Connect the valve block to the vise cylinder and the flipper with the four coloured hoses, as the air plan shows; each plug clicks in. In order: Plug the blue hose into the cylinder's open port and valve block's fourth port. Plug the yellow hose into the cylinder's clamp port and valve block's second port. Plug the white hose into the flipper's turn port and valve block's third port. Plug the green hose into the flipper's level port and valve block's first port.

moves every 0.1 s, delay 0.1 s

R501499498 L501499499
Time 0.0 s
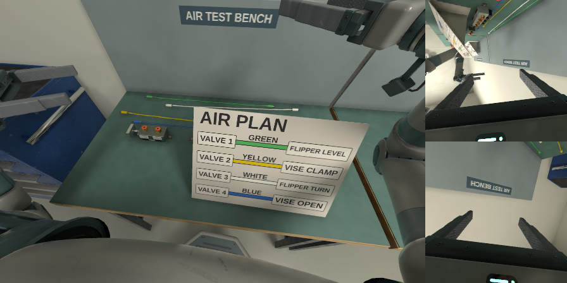C553 R546523352449507585414499449128e623590304 L416558336591507540460506591128e370626268

R501498498 L501497499
R501493498e500495500 L501493499e500494501
R501487499e500489499 L501486498e500487500
R501479499e500482499 L501479498e501480500
R501474498e500476500 L501473498e500475501
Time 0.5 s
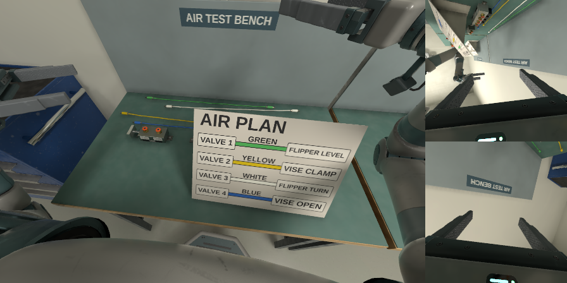C553 R546522352449507585414499449128e623591304 L416557336592507540460506591128e370626268

R501468498e500470502 L501468498e497471503
R501469498e499471502 L501469499e497471502
R501470499e499472502 L501470499e498472502
R501474499e499476500 L501473499e500474501
R501474498e500476499 L501474499e500475501
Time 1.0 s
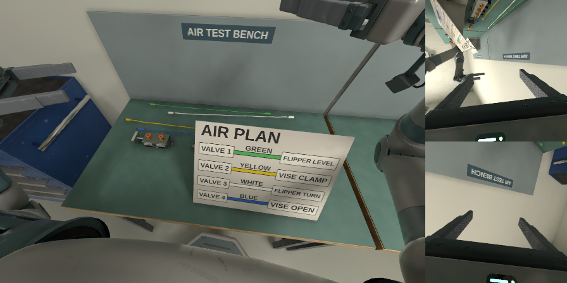C553 R546521352449507585414499449128e623588305 L416556336592507540460507591128e369624269

R501474498e500476499 L501474498e500475501
R501474498e500477499 L501474498e500475501
R501474498e499477499 L501474498e500475501
R501474498e499477500 L501473499e500474501
R501473498e500476499 L501473499e500474501
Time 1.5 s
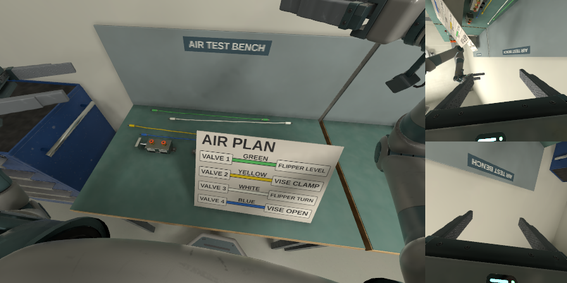C553 R546521352449507585414499449128e623589305 L416556336592507540460506591128e369625269

R501474499e500477499 L501474499e501475500
R501474499e500477499 L501474498e501475500
R501474498e500476499 L501474498e500474500
R501473498e500476500 L501473498e500474501
R501474498e500477499 L501474499e500474501
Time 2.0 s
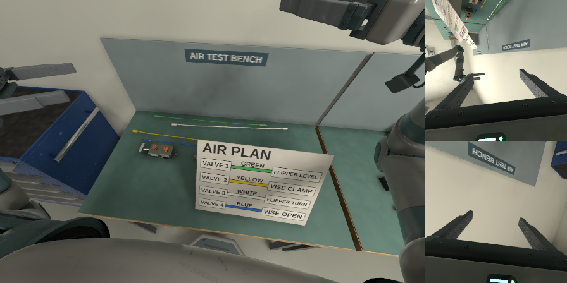C553 R546521352449507585414499449128e623590305 L416556336592507540460506591128e369626269

R502477498e500481497 L501477499e502477500
R502483498e500487496 L501483499e504482498
Re500494496 L501490498
hold
hold
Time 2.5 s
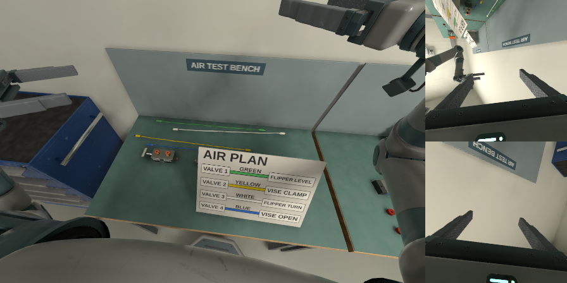C553 R547523352449507585414499449128e623591304 L416558336591507540460506591128e370626268

hold
B502503500
B507513500
B515527499
B521538499
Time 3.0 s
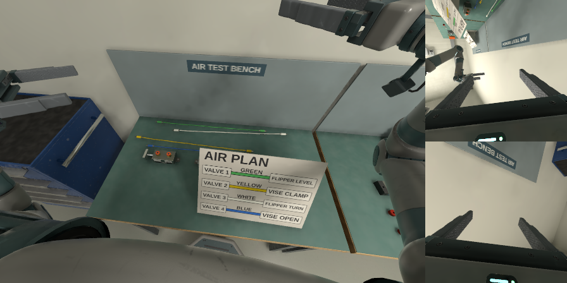C553 R546523352448507585414499448128e623591305 L416557336591507540460506591128e370626269

B524542500
B522539500
R501498497 B517529499
B508515500
L510494491
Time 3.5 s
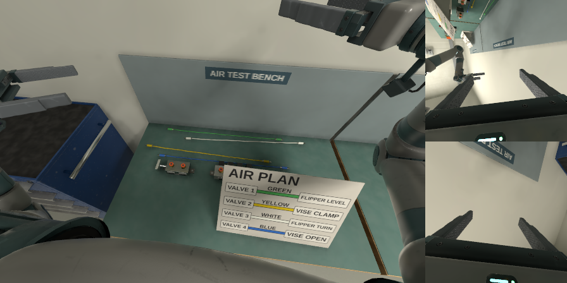C554 R547523352449508585414499449128e627590301 L417559335592506540460507591128e374625265

hold
hold
hold
hold
hold
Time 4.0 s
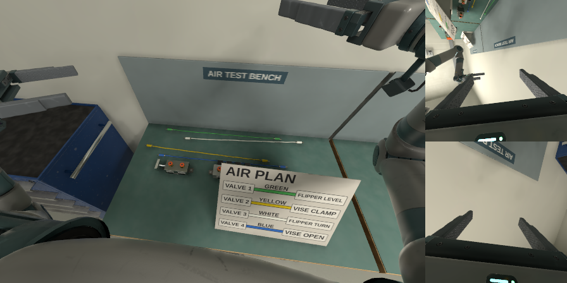C553 R546523352449507585414499448128e623591304 L416558336591507540460506591128e370626269

hold
hold
hold
hold
hold
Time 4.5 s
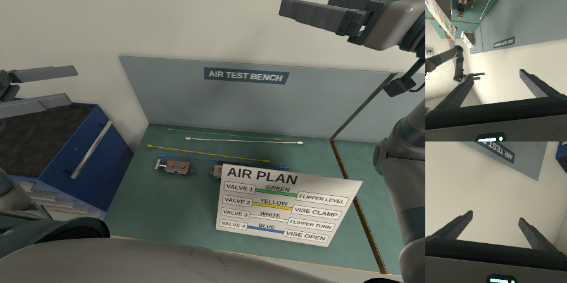C553 R547523352449507585414499449128e623590304 L416558336591507540460506591128e370626268

hold
R503504498496498493500 L501503500499501508500
R507510496492496487494 L503507501498502515494
R511520496489495482500 L505514502497503521500
R512530496487495481478 L506522504496503522480
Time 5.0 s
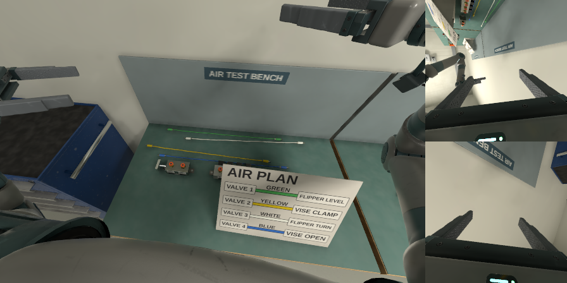C553 R548525352447517583416504446121e626587304 L417560336591517538461504592122e367622268

R514541496487495481500 L506531506496503523500
R516549496487495481484 L507537507496503523484
R518555495487494480500 L507541508496503523500
R519556495487494480485 L508542508496503523484
R519556494487494480500e518498481 L508543508497503523500
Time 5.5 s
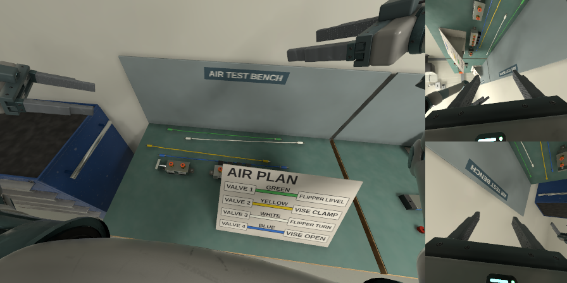C553 R554545351451547573424517438076e635582297 L419575340581549532465497594077e358611269

R519557494487495480484e520493480 L508543508497503523484
R519557495487495481500e516494483 L508543508496503523500
R519557495487495481484e514493485 L508542509496503523485
R518557495487495481500e511494489 L508542509497503523500
R518557495487495480491e511487491 L507543509497503523490
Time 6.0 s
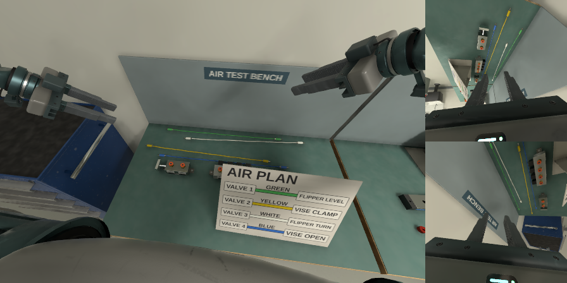C553 R562573350465575557437526427043e644580288 L423596345558578523473492596044e351597273

R518557495487495480500e508487495 L508543509497503523500
R519557495487495480500e507485496 L507543509497503522500e502479530
R519557495487494481500e503490500 L508543509497503522500e509489536
R519557495487494481500e501489503 L508542509497503522500e514494539
R518557495487495481500e496493508 L508542509497503523500e518496542
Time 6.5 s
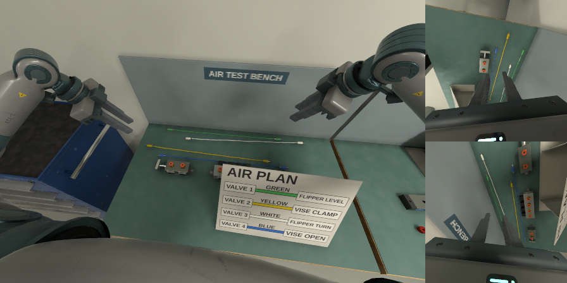C553 R569596348484590540450528418034e646575287 L426614349533593516481490598034e350589282

R518556495488495480500e494491511 L508542509497503523500e522499543
R517557495488495480500e492490514 L508543509497503522500e527504543
R518557495488494480500e489492516 L508543509497503522500e530506543
R518557495487495481500e486494519 L508543509497503522500e533507542
R518556495487495481500e482498521 L509543509497504523500e536506543
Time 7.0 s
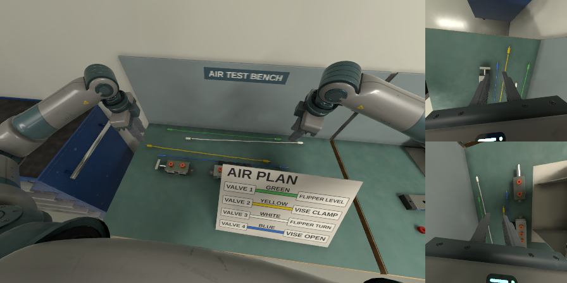C553 R576622347510597522465524409034e644571291 L429633353500600510488490599034e360589300

R518556495487495481500e479499524 L509543509497504523500e539505542
R517557496488494481500e476502526 L509543508497504523500e541503541
R516557496488494480500e471503528 L508543508497503523500e543503540
R515557496488494480500e466507530 L507543507497503523500e545502538
R513555496488495480500e460507532 L506542506497503522500e548501537
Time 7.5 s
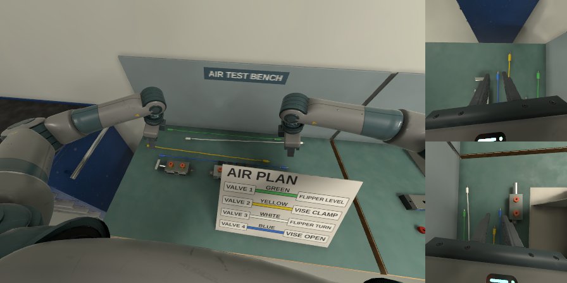C554 R584647345537593505479514403034e634571301 L433653358466594505497494600034e376591318

R511553497488495481500e456511532 L505540505497504522500e550500535
R507549497488495482500e453518529 L504537503497504521500e551500532
R505542497489495483500 L503532502497503520500e550499528
R502527498493496488500 L501520501498502514500e536499519
R501513498 L501509500
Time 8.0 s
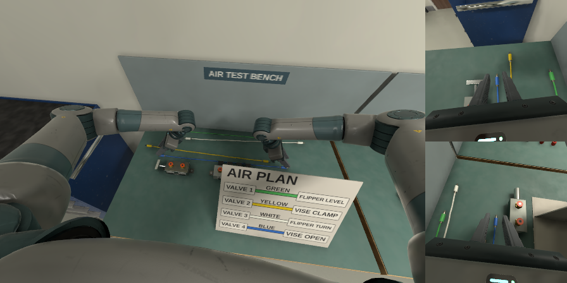C554 R588669344562578493488501401034e616577313 L434670359438579502503500600034e397592332

hold
hold
hold
R500499500
hold
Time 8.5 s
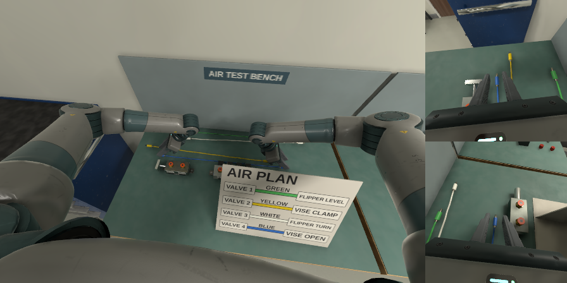C554 R588671344564576493490500401034e612580315 L434671360436576502503500600034e401591335

hold
hold
R501498499
hold
hold
hold
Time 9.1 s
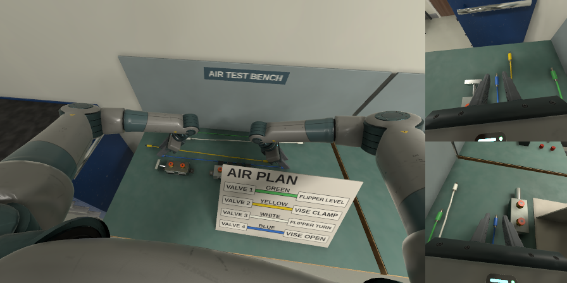C554 R588671344564576493490500401034e612580315 L434671360436577502503500600034e401591335

R500509498 L501509498e505499503
R500519497 L501518497e509498505
R500524497 L501522498e512496507
R501521498500501500500 L501519499e511494507
R501513499 L500512499e508495505
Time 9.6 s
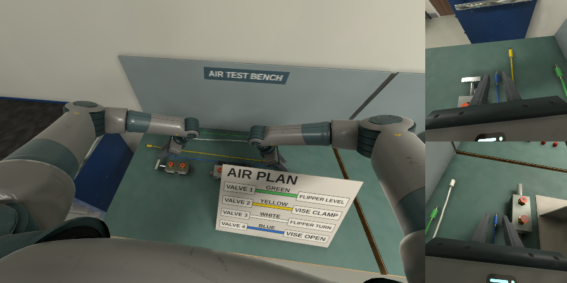C554 R588678344564576493489500401034e610584315 L435678359435576502503500600034e404590336

hold
hold
R500499498500500500466 L500500498500500499466
hold
R500499499
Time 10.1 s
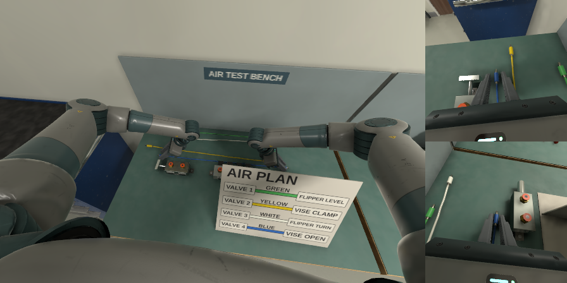C554 R588680344564576492489500401011e610585314 L435680359436577502503500600014e405589337

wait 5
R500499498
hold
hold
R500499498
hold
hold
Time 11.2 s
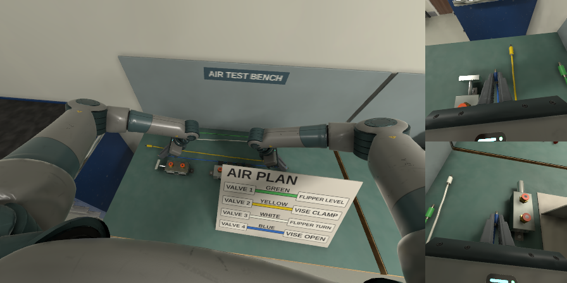C554 R588680344564576492489500401011e610585314 L435680359436577502503500600011e404589337

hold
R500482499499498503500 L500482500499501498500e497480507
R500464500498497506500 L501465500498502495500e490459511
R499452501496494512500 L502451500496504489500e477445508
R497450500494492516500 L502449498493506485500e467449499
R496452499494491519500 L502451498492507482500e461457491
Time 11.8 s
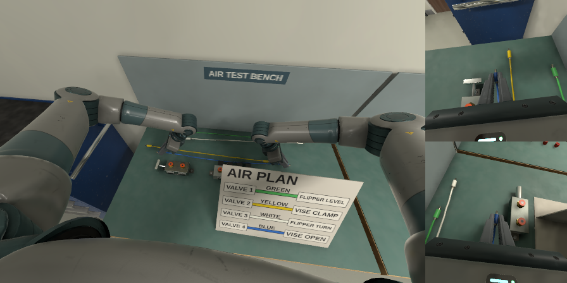C554 R587668344557582493494496400012e619575312 L435668360443582502507502600011e397574339

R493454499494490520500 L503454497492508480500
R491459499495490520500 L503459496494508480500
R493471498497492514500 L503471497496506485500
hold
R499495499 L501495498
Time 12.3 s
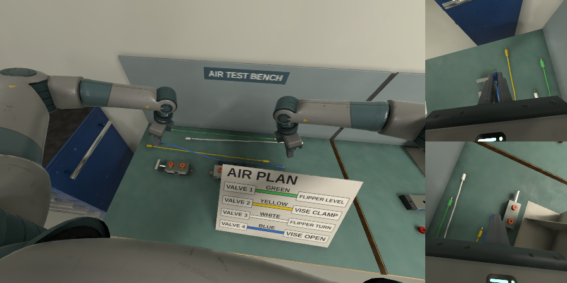C553 R585651344535593494510489401000e631564306 L436652359466594500519507598011e382563332

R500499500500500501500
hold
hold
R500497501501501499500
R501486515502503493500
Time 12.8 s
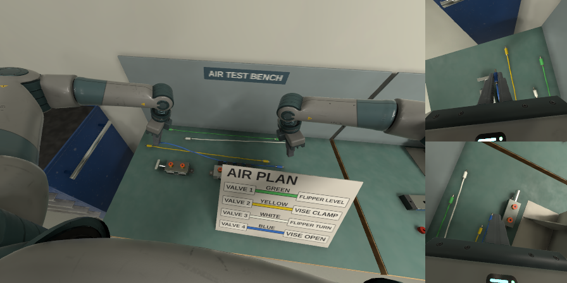C554 R584651344534594494511489401000e631564305 L436651359467594499520508598011e382563332

R501478529504507487534
R500491528505509482500e459494532
R498513517505510481500e454501532
R497537499505508483500e458516525
R496551485505507486500
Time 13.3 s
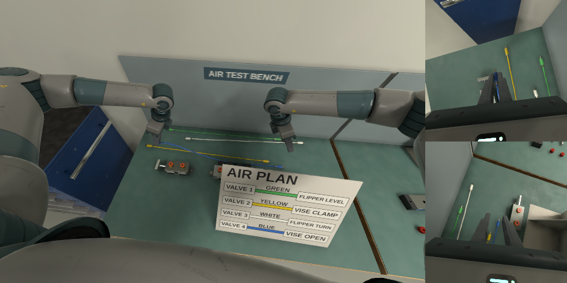C554 R584648353550587494500493400034e620562314 L436651359467594499520508598011e382563332

R497557476504505489500
R497553475504504491500
R498536483503503494500
R498518491
R500505497
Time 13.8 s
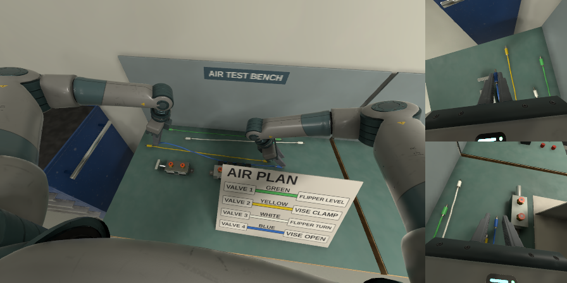C554 R583670345563577494491500400034e608576319 L436651359467594499520508598011e382562332

hold
hold
hold
R501508499
R501517499
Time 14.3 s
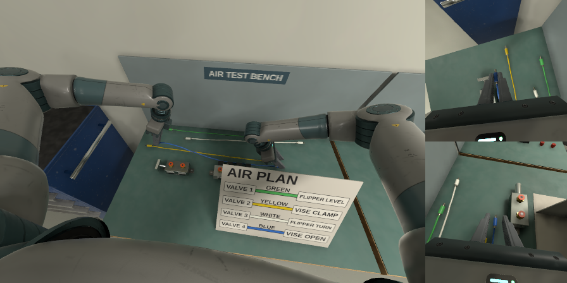C554 R583671345564577494490500401034e607577318 L436651359467594499520508598011e382562332

R500522499499500500500
R500520499
R500513499
hold
hold
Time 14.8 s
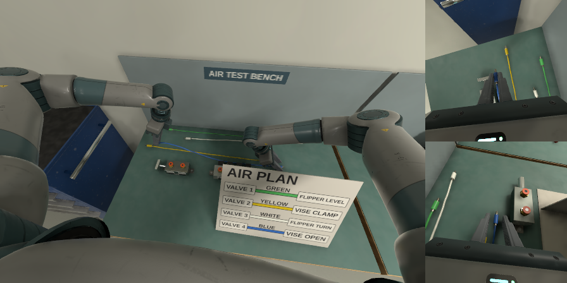C554 R583679345564577493490499401034e605582318 L436651359467594499520508598011e382562332

R501499498501500500466
hold
R501499499
hold
hold
hold
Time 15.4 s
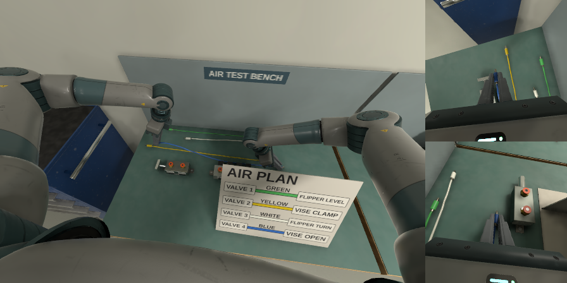C554 R583679345564577494490500401011e605582318 L436651359467594499520508598011e382562332

R500482499499498503500 L501493499499501498500
R500465499497497506500 L502487499498502496500
R499452500496494511500 L503482499496503492500
R498450500494492515500 L503482498495505489500
R497452500493491518500 L504483498495506486500
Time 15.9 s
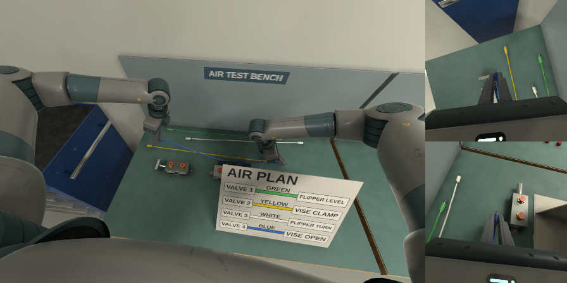C554 R582666345555583494497495400011e614572316 L437646359475597496524510597011e378560329

R495455499494490520500 L504484497495507485500
R493458498495489521500 L505486496497507484500
R491461496497489521500 L505487495498507484500
R490465494497488520500 L506488492499508484500
R488469491498488520500 L506489490499508484500
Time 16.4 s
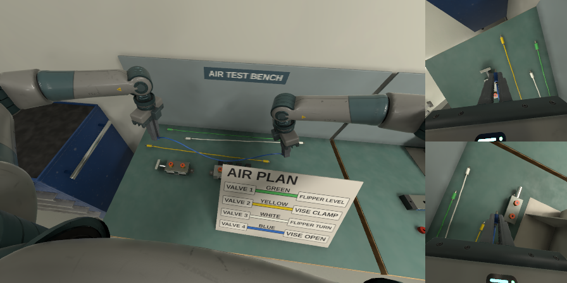C554 R580650345532595495514490401011e627561309 L439641358495600494535508593011e370558322

R486473490498487520500 L507490488499508484500
R485476488498487520500 L508492486499508484500
R483480488498487519500 L510493486500509484500
R481484488497487519500 L511494485499509485500
R478489488496486519500 L513496485498510485500
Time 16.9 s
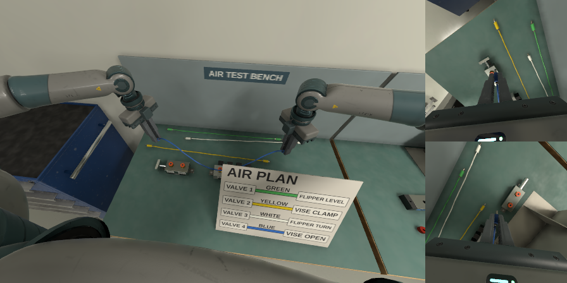C554 R573639341504600495535494407011e640556299 L442638353518598492548498588011e360559313

R476493488495486519500 L515498485497510486500
R474496489494486519500e503510495 L517499485495509486500
R473498489493487518500e500510499 L519499485494509487500
R472501489492487518500 L521500485494509487500e504506504
R471504490492487518500 L522503485493509487500
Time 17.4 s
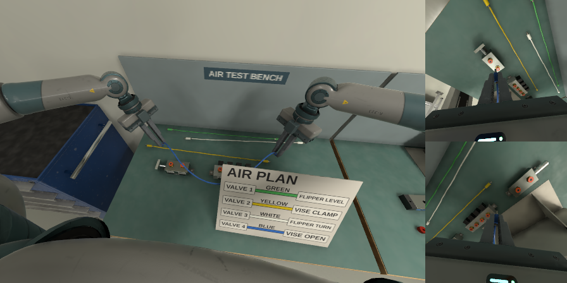C553 R562637336479596484555498416011e643559295 L449637347536592483559492581011e357561308

R471510492491487518500 L522509487492509487500
R472517493490488517500 L522516488491509488500
R474523495488488516500 L522523490489508489500
R476527496487489516500 L521527492488507490500
R478531496486490516500 L520529493486506490500
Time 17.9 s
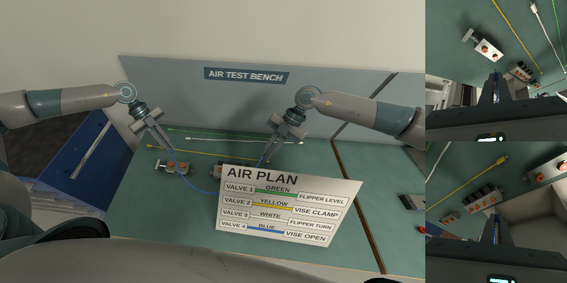C553 R550643333460584464570502429011e638570298 L458644342548580465567491573011e361567312

R479532497486492515500 L519531494486506491500
R484535497486494512500 L515535494486504493500
R490537497487496508500 L510536495488502496500
R495527497491498504500 L505527496492501499500
R498514497
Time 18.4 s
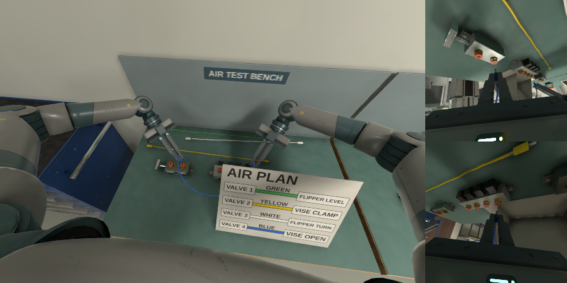C554 R543658332451566443577501436011e625587304 L465658340554565447572498570011e372581319

hold
hold
hold
hold
hold
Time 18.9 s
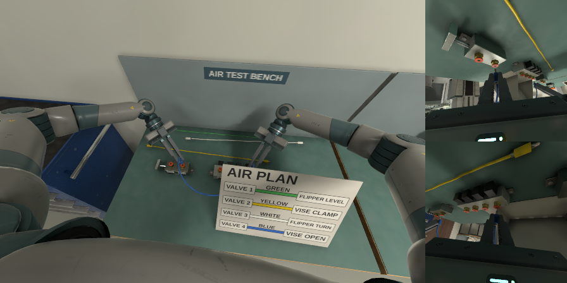C554 R542660332451564441577500436011e622590305 L465660340553565445572500570011e374583320

hold
R501499500
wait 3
R500502499 L500501499
R500504499 L500504499
R500507499 L500506499e506501505
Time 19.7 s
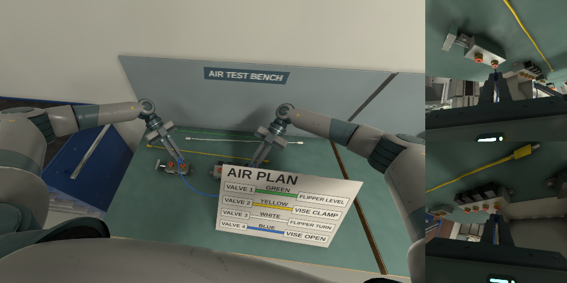C554 R542661332451564441577500436011e622590305 L465661340553565445572500570011e374583320

R500508499 L501508499e507503505
R500511499 L501510500500500500500
R500513498 L501512499
R500514498 L500514499
R500516498 L501516499
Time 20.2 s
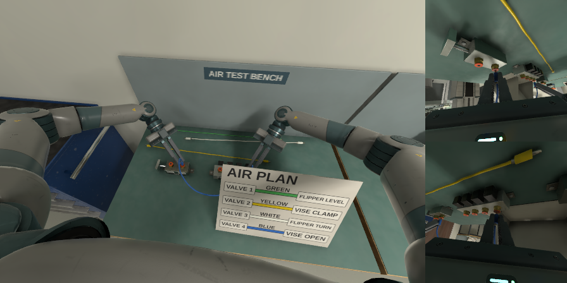C553 R542664333451564441577500436011e620592305 L465664341553564445572500569011e376584321

R500515499 L500515499
hold
R500504499 L500504499
R500499499 L500498499
R500497499 L500497498
